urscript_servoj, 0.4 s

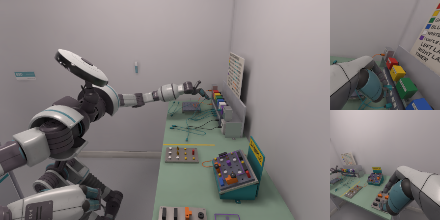R joints 118 117 -69 110 148 -73 -5, 397 -534 407, -6 70 -71, 97 21 13, 13, tips 22 34 153, 23 81 155, 8 54 93. L joints 49 68 -3 85 24 -64 114, 772 844 178, 75 6 -66, 8 -100 0, 0, tips 21 -44 153, 25 -72 155, 9 -56 78. Torso joints 392. Base. Camera 653 -847 786, -15 91 -40, 99 14 -4
servoj([2.0678, 2.0505, -1.1959, 1.9259, 2.5912, -1.2735, -0.0800]) # right
rq_move(227) # right
set_thumb([0.022, 0.034, 0.153]) # right
set_index([0.023, 0.081, 0.155]) # right
set_middle([0.008, 0.054, 0.093]) # right
servoj([0.8561, 1.1825, -0.0446, 1.4887, 0.4102, -1.1144, 1.9827]) # left
rq_move(255) # left
set_thumb([0.021, -0.044, 0.153]) # left
set_index([0.025, -0.072, 0.155]) # left
set_middle([0.009, -0.056, 0.078]) # left
set_torso([0.392])
set_base([0.000, 0.000, 0.0000])

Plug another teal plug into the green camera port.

servoj([1.0314, 1.1199, -0.1513, 1.4227, 0.3481, -1.2254, 1.9405]) # left
rq_move(254) # left
set_thumb([0.024, -0.056, 0.149]) # left
set_index([0.026, -0.061, 0.151]) # left
set_base([0.000, 0.000, 0.0001])
